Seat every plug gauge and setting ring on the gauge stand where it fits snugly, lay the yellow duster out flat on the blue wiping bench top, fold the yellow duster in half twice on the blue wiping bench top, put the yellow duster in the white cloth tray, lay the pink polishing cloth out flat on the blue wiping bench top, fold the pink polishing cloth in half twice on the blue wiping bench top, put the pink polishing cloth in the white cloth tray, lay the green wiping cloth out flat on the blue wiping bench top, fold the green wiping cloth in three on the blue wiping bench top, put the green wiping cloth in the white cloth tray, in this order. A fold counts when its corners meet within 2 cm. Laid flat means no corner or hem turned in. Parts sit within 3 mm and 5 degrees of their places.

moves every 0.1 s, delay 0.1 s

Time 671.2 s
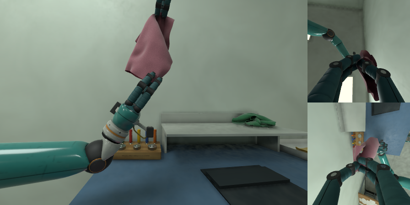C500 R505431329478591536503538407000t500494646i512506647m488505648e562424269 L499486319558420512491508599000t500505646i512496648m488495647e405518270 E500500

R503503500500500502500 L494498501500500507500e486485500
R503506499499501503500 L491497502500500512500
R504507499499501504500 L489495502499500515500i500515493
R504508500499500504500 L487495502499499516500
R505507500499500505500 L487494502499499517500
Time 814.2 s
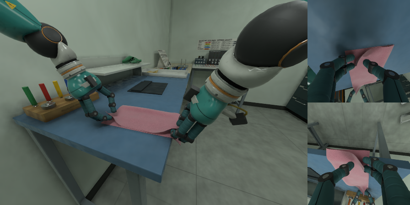C526 R518548307469588536467526409021t500480645i512518646m488519647e603464275 L461547325541591511533474591021t500520646i512482647m488482647e402445274 E500526

Rt500501500
hold
R500500499 L500500499
R500500496498500501500 L498500496498500501500
R499501493495500502500 L496500493495500502500
R498500489492500503500 L494501490492500503500
R497499486490500504500e501493498 L494500487490500504500
R496498485490500504500 L494498486489500504500
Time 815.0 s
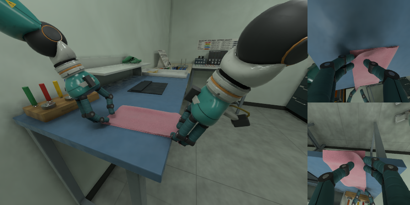C526 R517548304466589530466519408021t500481645i512518646m488518647e603464274 L459547323538592505533481592021t500520646i512482647m488482647e402445274 E500526

R496496488490500503500 L495495488490500503500
R497491493493500502500 L497491494493500502500
R499485498 L499485500
R501483500499499501500 L501482502
R501482502 L502483502
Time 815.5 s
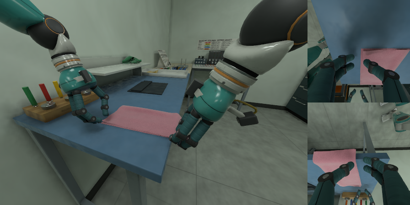C526 R516544299462591518465504406021t500481645i512518646m488518647e605458273 L457542318534594492534496594021t500520646i512482647m488482647e403442273 E500526

R500482503e500486498 L502483503e504489498
R500484503 L501485502
R500488502 L501488501
R500490502 L501491501
hold
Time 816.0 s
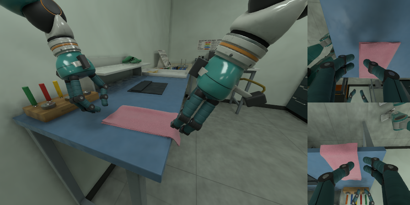C526 R516535300461590518466504406021t500481645i512518646m488518647e605453271 L458534319534594492534496594021t500520646i512482647m488482647e404437272 E500526

hold
hold
L500500500
B500498502
B500496504
B500494506
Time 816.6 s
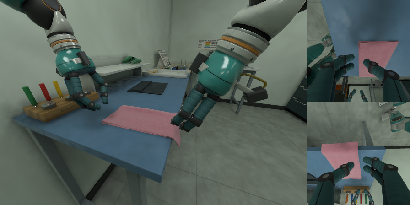C526 R516534300461590518466504406021t500481645i512518646m488518647e605453271 L458534319534594492534496594021t500520646i512482647m488482647e404437272 E500526

B499492508
B499490510
B499488513
B500486515
B499484517
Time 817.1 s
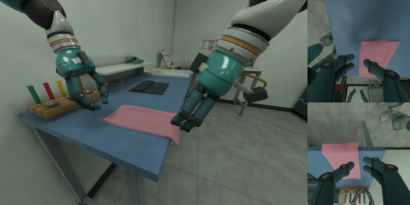C526 R517535301461590517466504406021t500481645i512518646m488518647e607454273 L459535320534594492533496594021t500520646i512482647m488482647e406438273 E500526

B499481519
B499479521
B499478523
B499476525
B499474527
